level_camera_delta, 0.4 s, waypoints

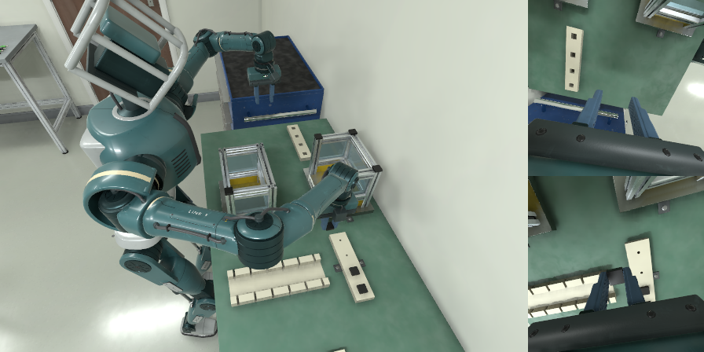R 195 736 499, 0 100 0, 98 0 20, 24. L 1 596 960, 1 100 3, -98 1 -20, 43. Base. Camera 857, 0 73 69, 100 0 0

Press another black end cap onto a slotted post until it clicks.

R404409566500500501476 L500500500 B500500500
